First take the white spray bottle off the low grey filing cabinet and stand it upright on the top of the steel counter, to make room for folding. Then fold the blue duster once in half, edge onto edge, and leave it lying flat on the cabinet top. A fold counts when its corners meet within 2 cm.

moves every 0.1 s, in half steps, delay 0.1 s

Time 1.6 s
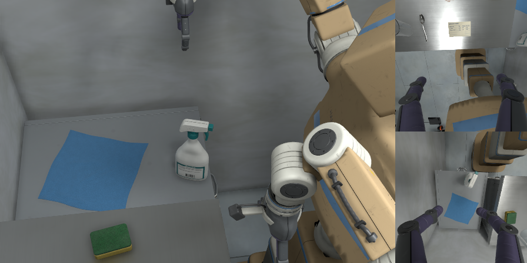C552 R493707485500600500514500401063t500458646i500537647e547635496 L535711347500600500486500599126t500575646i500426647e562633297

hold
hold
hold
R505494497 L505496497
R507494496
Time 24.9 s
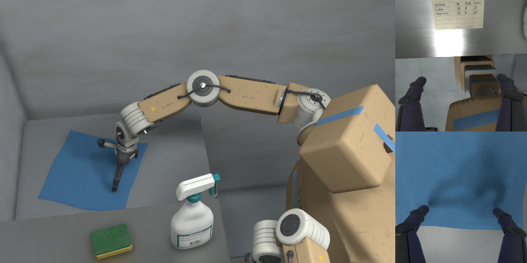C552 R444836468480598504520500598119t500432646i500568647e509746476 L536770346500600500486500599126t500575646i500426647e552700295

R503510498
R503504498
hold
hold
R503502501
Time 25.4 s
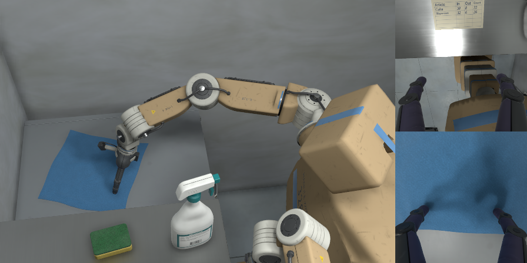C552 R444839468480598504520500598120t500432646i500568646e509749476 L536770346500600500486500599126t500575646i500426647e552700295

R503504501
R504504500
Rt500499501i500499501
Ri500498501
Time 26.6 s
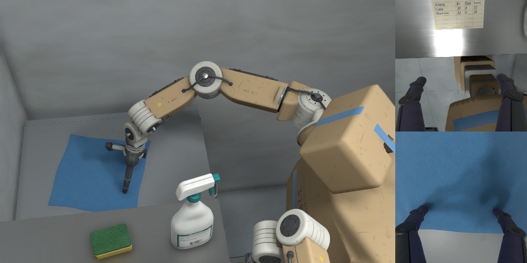C552 R452839469481598501506500600120t500431646i500568647e511746484 L536770346500600500486500599126t500575646i500426647e552700295

R571502515499478491500t500501500
R571502515499484491500
R571502515499490491500
R572502516499492491500t500501501
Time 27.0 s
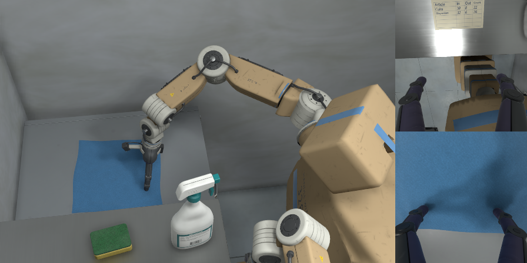C552 R466839472485599499491500600121t500431645i500568646e516743496 L536770346500600500486500599126t500575646i500426647e552700295

R571502515500494493500i500498501
R571502515502496492500
R565502513502496492500
R554502511500498493500t500502501
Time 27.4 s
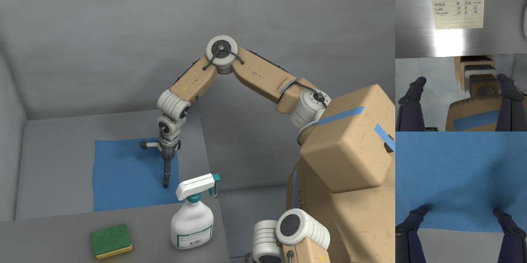C552 R480839475490599499487500599120t500431646i500568647e522742505 L536770346500600500486500599126t500575646i500426647e552700295

R541502509500498493500
R528502506t500502501e506510510
R515502502e502510506
Re499510498
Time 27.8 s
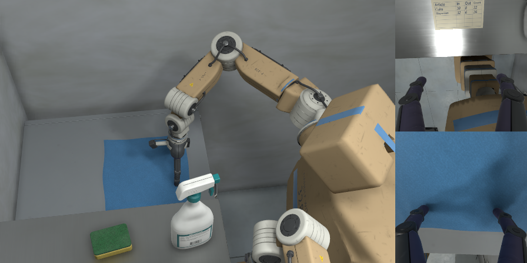C552 R487839476493600499486500599120t500431646i500568647e526742509 L536770346500600500486500599126t500575646i500426647e552700295

hold
R506502501
hold
R511502503
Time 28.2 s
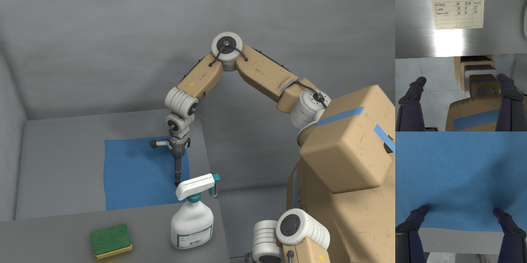C552 R487839476493600499486500599120t500432646i500568647e526743510 L536770346500600500486500599126t500575646i500426647e552700295

R521502503
R535502506501500497500t500502500
R547502511501498494500
R558502513501498494500t500501500
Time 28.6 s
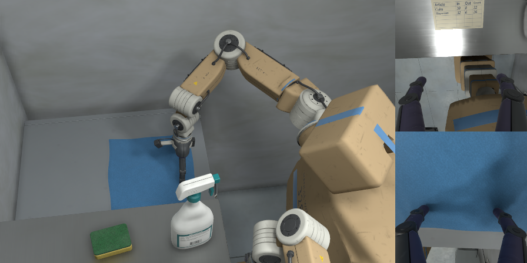C552 R492839477494600499486500599120t500432646i500568647e528743512 L536770346500600500486500599126t500575646i500426647e552700295

R565502516500498493500
R562502515502498492500i500497501
R554502511i500497501
R540502508501500494500
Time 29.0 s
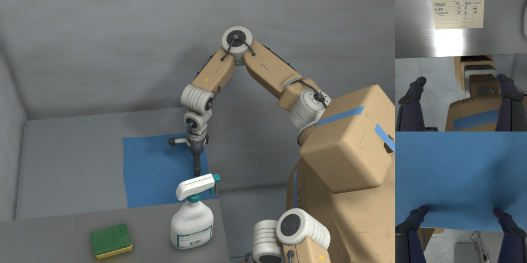C552 R504839480498600500484500599120t500431646i500568647e534744517 L536770346500600500486500599126t500575646i500426647e552700295

R527500505
R515490502
R508478502 L503498498
R503470498i500499500e502482503
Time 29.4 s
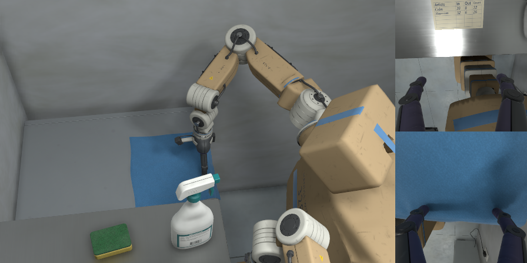C552 R509838481500600500484500599118t500432646i500566647e537744519 L536770346500600500486500599126t500575646i500426647e552700295

R502470499t500499500i500501500
R502480499
hold
Ri500501500
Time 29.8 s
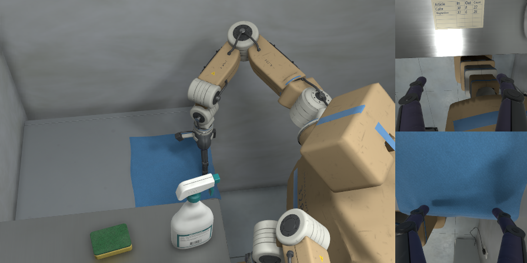C552 R509833481500600500484500599119t500432646i500567647e538741520 L536770346500600500486500599126t500575646i500426647e552699295

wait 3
R499496498
hold
R499496498
hold
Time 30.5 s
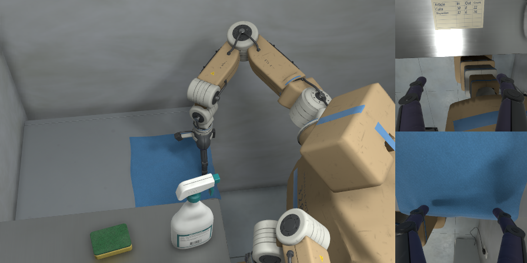C552 R509833481500600500484500599120t500431646i500568647e537741520 L536770346500600500486500599126t500575646i500426647e552699295

hold
hold
R504496502498504501500t500512500i500489500
R504494507495510503500
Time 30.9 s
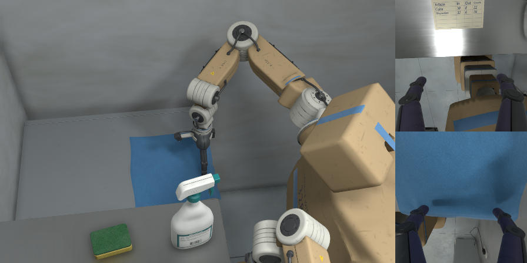C552 R508833481500600500485500599119t500432646i500568647e537741519 L536770346500600500486500599126t500575646i500426647e552699295

R506492513492518505500t500510499i500490499
R507492519491526508500t500505499i500490499
R509492522489530509500t500504500i500489500
R509492522488532507500t500505500i500488500
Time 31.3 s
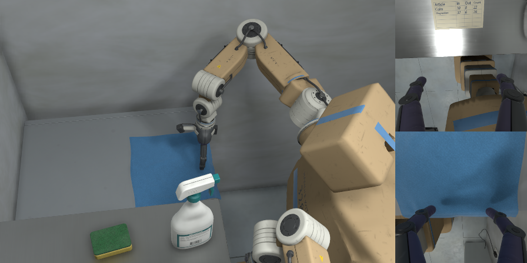C552 R509832485495600494500506600090t500445646i500552646e545743524 L536770346500600500486500599126t500575646i500426647e552699295

R508490524486532509500t500506500i500488500
R509490525488532510500t500508500i500488500
R509492525489532509500t500508500i500490500
R508492524489532509500t500508500i500495500
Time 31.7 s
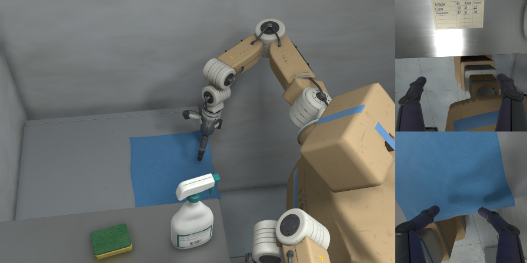C552 R511831490486598487523516596068t500453646i500538647e559747530 L536770346500600500486500599126t500575646i500426647e552699294

R508490524488532510500t500508500i500496500e564530512
R509490522488532510500t500502500i500499500e564536507
R509492522488532510500t500508499i500484497e559532503
R509494522488532507500t500505500i500499500
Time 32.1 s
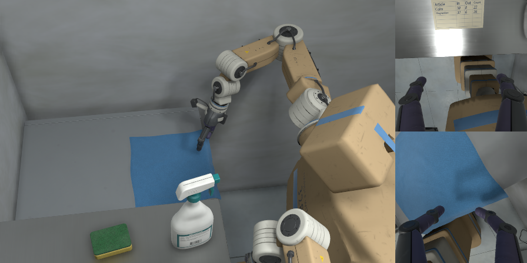C552 R512829495475595482544528585056t500461646i500533647e573754533 L536770346500600500486500599126t500575646i500426647e552700295

R510496524488532507500
R508498524488532510500t500501501
R508500524488532510500
R509502522489532509500
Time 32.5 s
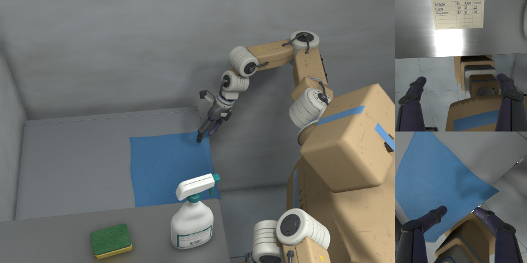C552 R513829501464591481561538569049t500466646i500532647e586759533 L536770346500600500486500599126t500575646i500426647e552700295

R509502522489532509500
R508500524488532510500e550530482
R508500524488532510500e551534480
R509502522488532510500
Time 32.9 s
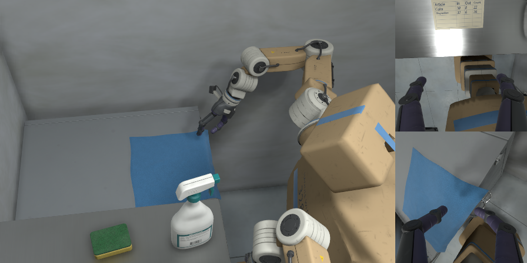C552 R514830506453587483573549549050t500466646i500533647e598764530 L536770346500600500486500599126t500575646i500426647e552700295

R509502522488532510500
R509502522489532509500
R508502521489530509500
R507500519489528509500
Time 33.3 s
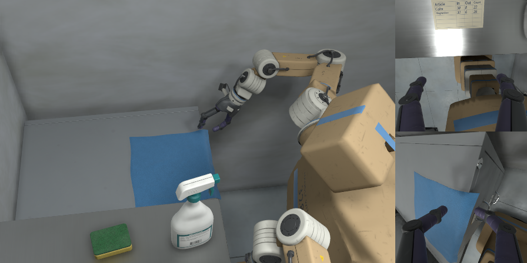C552 R516831512444582487578557526050t500466646i500533647e608770525 L536770346500600500486500599126t500575646i500426647e552700295

R506498513492522505500
R504498507495514503500e511516488
R502498503
hold
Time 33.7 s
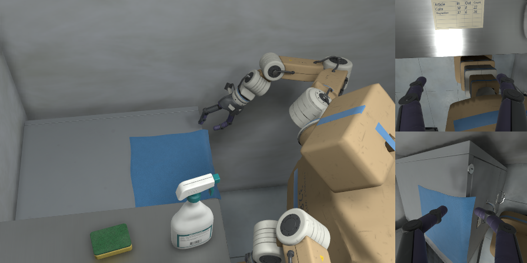C552 R516832514439579491578561511050t500466646i500533647e613773521 L536770346500600500486500599126t500575646i500426647e552700295

hold
hold
R501518497t500499500i500501500e498500501
R498540497e499500503
R496550498
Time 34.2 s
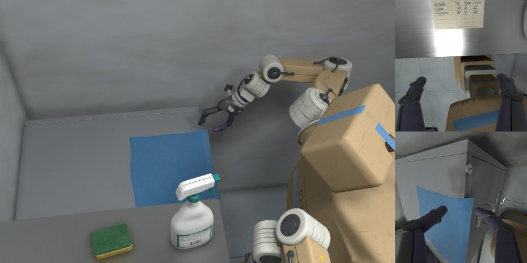C552 R516835514439579491578561511050t500466646i500533647e613774521 L536770346500600500486500599126t500575646i500426647e552700295

R492552495i500501500
R478532495
R468506494
R472486494
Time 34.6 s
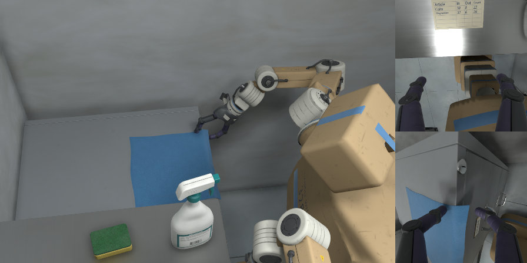C552 R512844514440579491578561511052t500465646i500534647e610777521 L536770346500600500486500599126t500575646i500426647e552700295

R481474496
R491466496e491492508
R498462497
R502464499
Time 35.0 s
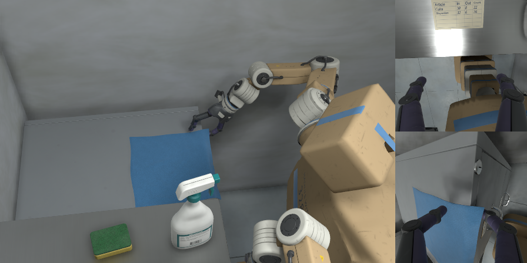C552 R508839513439579491578561511052t500465646i500534647e605776524 L536770346500600500486500599126t500575646i500426647e552700295

R502470499
hold
R501494497
hold
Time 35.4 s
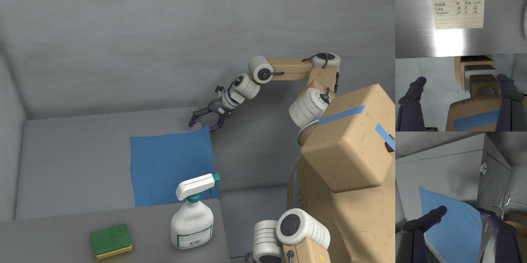C552 R508834513439579491578561511052t500465646i500534647e605773525 L536770346500600500486500599126t500575646i500426647e552700295

hold
R504498500t500505500i500495500
R507498500
R507500500t500505500i500495500
R506500498t500506500i500495500
R506500498t500506500i500495500
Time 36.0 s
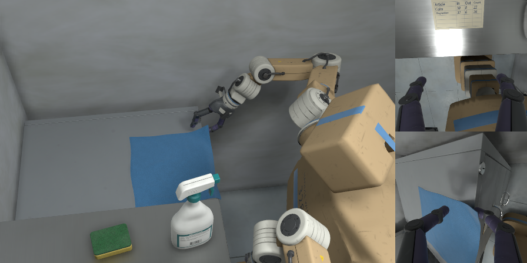C552 R509835513439579491578561511043t500470646i500530647e606773524 L536770346500600500486500599126t500575646i500426647e552700295

R506500498t500506500i500495500
R506500498t500506500i500495500
R507500500t500506500i500495500
R507500500t500506500i500495500
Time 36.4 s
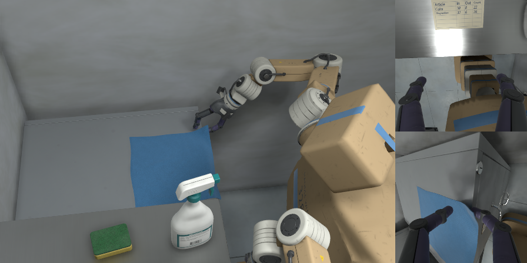C552 R510835513439579491578561511029t500478646i500524647e607773524 L536770346500600500486500599126t500575646i500426647e552700295

R504500500t500506500i500495500
R504500500t500506500i500495500
R507500500t500506500i500495500
R507500500t500506500i500495500
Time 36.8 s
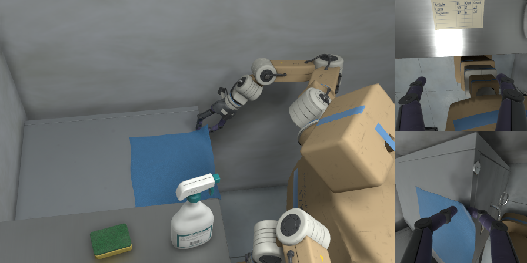C552 R511836514439579491578561511016t500486646i500518647e607774523 L536770346500600500486500599126t500575646i500426647e552700295

R506500498t500506500i500495500
R506502498t500506500i500495500
R506500498t500506500i500495500
R507500500t500506500i500495500
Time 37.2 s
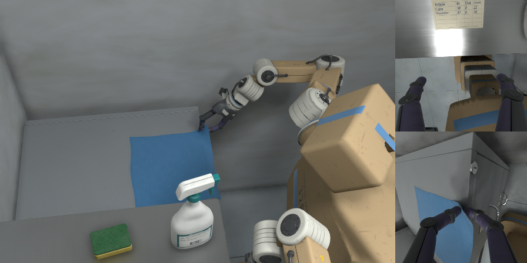C552 R512837514439579491578561511002t500493646i500512647e609774523 L536770346500600500486500599126t500575646i500426647e552700295

R507500500i500494499
R507500500i500492499
R506500498t500510495i500486494e506510494
Rt500524486i500468481
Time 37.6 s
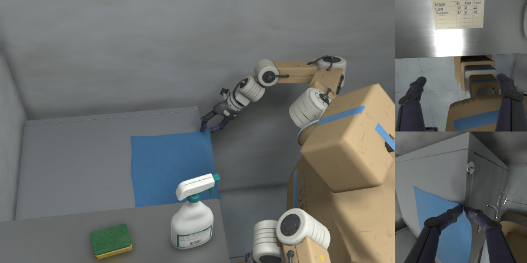C552 R513838514439579491578561511000t500495648i500512648e610774522 L536770346500600500486500599126t500575646i500426647e552700295

R502494499t500534475i500454464
R499482498501498497500t500537472i500451460
R494466499503496493500
R483446496505492490500
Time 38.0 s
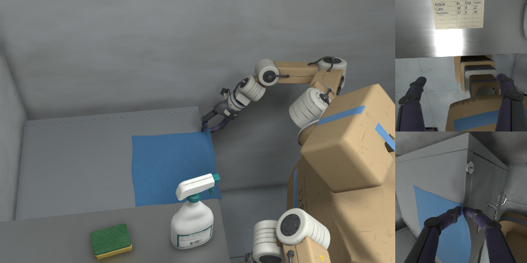C552 R513837514440580491579561512000t500497647i500511647e609774522 L536770346500600500486500599126t500575646i500426647e552700295

R473434495505488485500
R460434492504486483500
R447438491505486482500
R436444488505486482500
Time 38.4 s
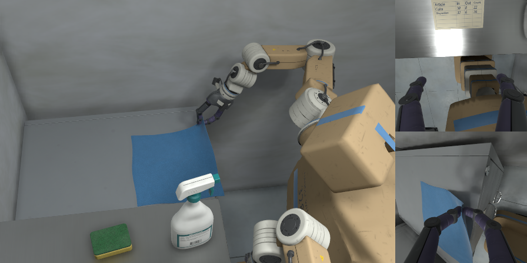C552 R507825513449585489583553520000t500497647i500511647e596763530 L536770346500600500486500599126t500575646i500426647e552700295

R429452488507488484500
R424464489507488484500
R423472487505486482500
R422482485507486484500
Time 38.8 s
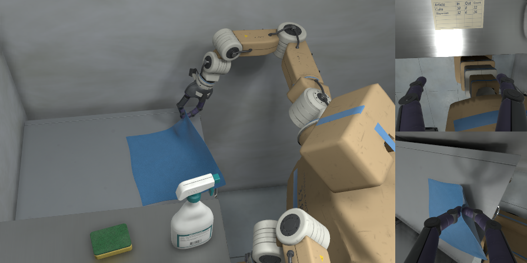C552 R492816511461591488586541530000t500497647i500511647e571751533 L536770346500600500486500599126t500575646i500426647e552700295

R421494484507486484500e382454456
R422508485508488483500e382460444
R427516489508488486500e392468433
R446518489505490490500e419484442
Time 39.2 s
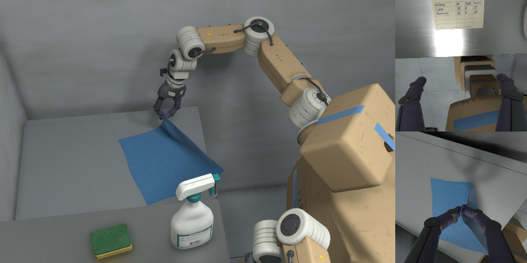C552 R475815509475596488587527540000t500497647i500511647e545741524 L536770346500600500486500599126t500575646i500426647e552700294

R464512495506494494500
R483506496
hold
hold
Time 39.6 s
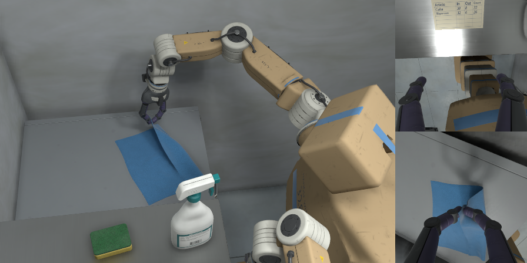C552 R466819507482598490587521546000t500497647i500511647e532739515 L536770346500600500486500599126t500575646i500426647e552700295

hold
hold
hold
R494498494500498500500
R481502488
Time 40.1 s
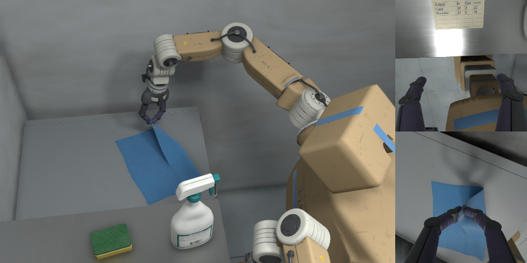C552 R466819507481598490586521546000t500497647i500511647e532739515 L536770346500600500486500599126t500575646i500426647e552700295

R469504481
R463504479
R460506478
R458510482
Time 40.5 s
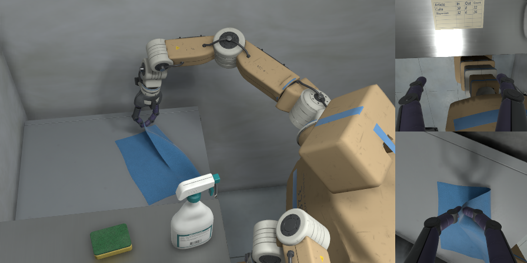C552 R460820504482598490586521546000t500497647i500511647e526740508 L536770346500600500486500599126t500575646i500426647e552700295

R461514494
R462516503500502500500
R469516508
R477506505
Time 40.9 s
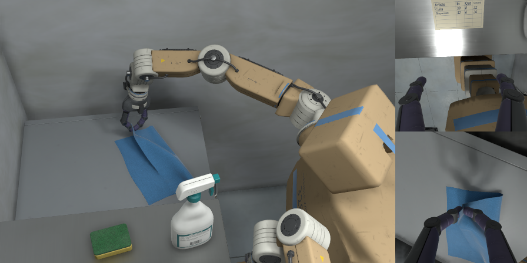C552 R450824503483598489587520546000t500497647i500511647e515744494 L536770346500600500486500599126t500575646i500426647e552700295

R489498502502500503500e487526464
R499496498e495512484
hold
hold
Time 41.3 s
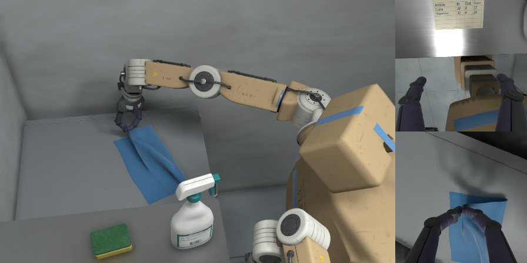C552 R446825504482598490586521546000t500497647i500511647e511749486 L536770346500600500486500599126t500575646i500426647e552699295

hold
hold
R508496497
hold
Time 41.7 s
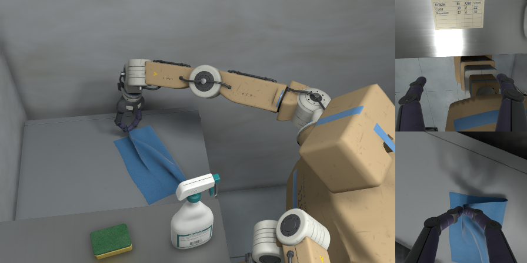C552 R446825504482598490586521546000t500497647i500511647e511749486 L536770346500600500486500599126t500575646i500426647e552700295

R508494497
hold
hold
hold
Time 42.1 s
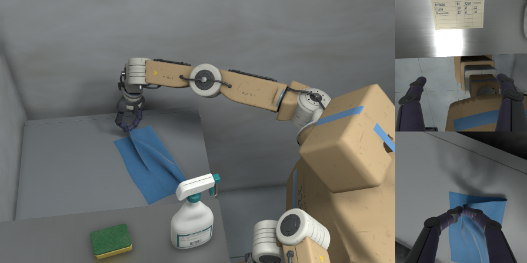C552 R447825504481598490586521546000t500497647i500511647e512749486 L536770346500600500486500599126t500575646i500426647e552700295

hold
R519490493
R536482487499500498500e522474550
R552468481e547464593
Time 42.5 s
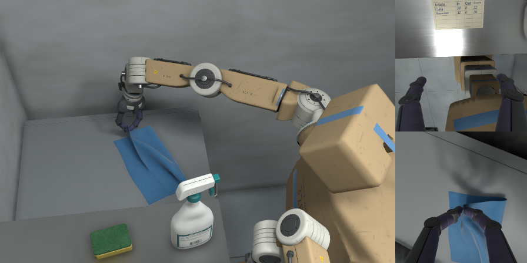C552 R448825503481598490586521546000t500497647i500511647e512748487 L536770346500600500486500599126t500575646i500426647e552700295

R562452478500498500500
R563448477501498502500e559474579
R567452475e553472559
R565458476e544468541
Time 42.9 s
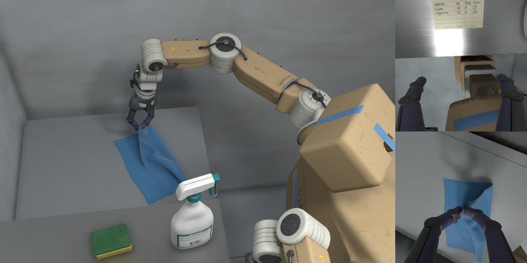C552 R459817500481598491586521546000t500497647i500511648e525741508 L536770346500600500486500599126t500575646i500426647e552700294

R565462480497502499500e548470538
R570470491496508505500e560488547
R576480504495512510500e580510559
R578488512492512514500
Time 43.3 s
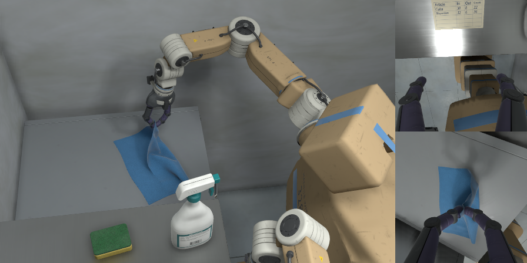C552 R472809496477597491586524544000t500497647i500511648e538736519 L536770346500600500486500599126t500575646i500426647e552700295

R579492516491514515500
R576496516492516517500
R574502517492516517500
R570514522491516520500
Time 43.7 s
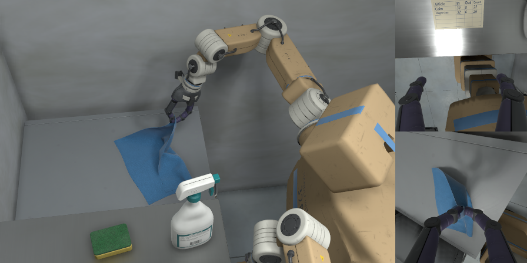C552 R488807499463592489586538533000t500497647i500511648e560745531 L536770346500600500486500599126t500575646i500426647e552700295

R565528525491516520500e620556510
R562538527491518520500e628544497
R559538526492518521500e631538483
R548528520495514518500
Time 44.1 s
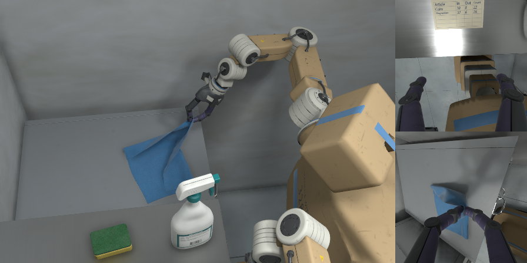C552 R502813505448585490583553519000t500497647i500511648e587758533 L536770346500600500486500599126t500575646i500426647e552700294

R537520514496510512500
R520510506497504507500
hold
hold
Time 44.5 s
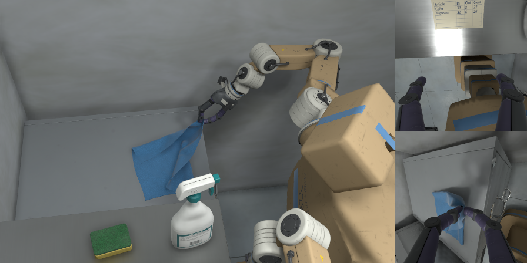C552 R509818508439579491578561511000t500497647i500511648e604763528 L536770346500600500486500599126t500575646i500426647e552700295

hold
hold
hold
R500496500
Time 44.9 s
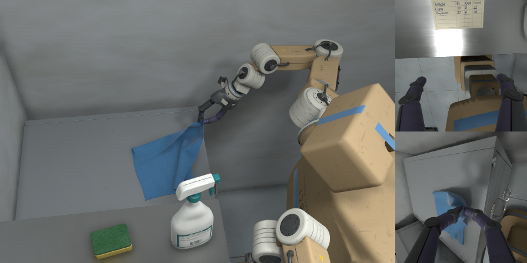C552 R509818508439579491578561511000t500497647i500511648e604764528 L536770346500600500486500599126t500575646i500426647e552700295

R498498501
hold
hold
hold
